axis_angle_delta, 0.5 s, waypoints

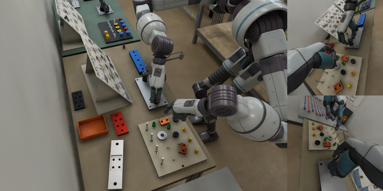R 562 273 75, 1 1 -100, 47 89 2, 42, tips 22 27 153, 34 88 155, 9 89 155. L 508 486 141, 0 0 -100, -82 57 0, 0, tips 44 -96 117, 40 -137 149, 8 -50 80. Base. Camera 756 941 885, -12 -64 -76, -98 18 0

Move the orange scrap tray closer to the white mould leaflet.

right position: 0.0 -0.4 6.0; gripper: 5.1; thumb: 0.0 -0.6 0.0; index: 0.0 0.7 0.0; middle: 0.0 0.6 0.0
left position: 4.7 -2.9 -2.1; rotation: 0.00 -0.20 0.98 7.7; thumb: 0.0 -0.1 0.0; index: 0.0 0.0 0.0; middle: 0.0 0.0 0.0
base: 0.0 0.0 0.0
